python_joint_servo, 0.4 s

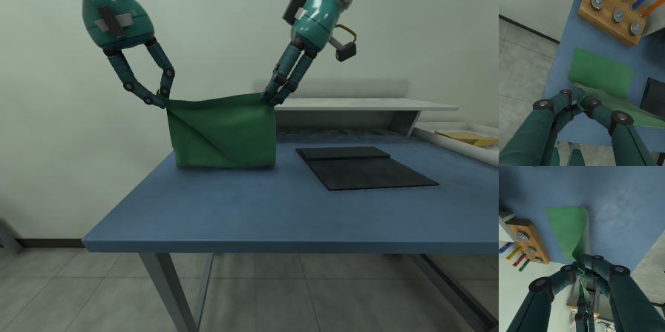R joints 82 48 -54 91 89 -72 -125, 548 -42 1029, 22 47 -86, -97 0 -24, 0, tips 0 -6 146, 12 4 148, -12 5 146. L joints 84 60 -58 94 85 -81 160, 556 177 1022, 27 -18 -95, 27 -93 25, 0, tips 0 4 145, 12 -5 148, -12 -1 146. Torso joints 480. Base. Head 0 29. Camera 199 0 1061, 88 0 -48, 0 -100 0
right.servo_j([1.438, 0.841, -0.943, 1.591, 1.550, -1.256, -2.189])
right.gripper.move(0.000)
right.move_thumb(0.000, -0.006, 0.146)
right.move_index(0.012, 0.004, 0.148)
right.move_middle(-0.012, 0.005, 0.146)
left.servo_j([1.458, 1.047, -1.010, 1.647, 1.486, -1.415, 2.788])
left.gripper.move(0.000)
left.move_thumb(0.000, 0.004, 0.145)
left.move_index(0.012, -0.005, 0.148)
left.move_middle(-0.012, -0.001, 0.146)
torso.move(0.480)
base.move(0.000, 0.000, 0.000)
head.move(0.000, 0.498)

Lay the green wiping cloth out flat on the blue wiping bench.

right.servo_j([1.362, 0.878, -0.958, 1.736, 1.498, -1.214, -2.103])
right.move_thumb(0.000, 0.011, 0.137)
right.move_index(0.012, -0.010, 0.140)
right.move_middle(-0.012, -0.007, 0.141)
left.servo_j([1.380, 1.097, -1.015, 1.793, 1.455, -1.370, 2.787])
left.move_thumb(0.000, -0.011, 0.137)
left.move_index(0.012, 0.010, 0.141)
left.move_middle(-0.012, 0.009, 0.141)
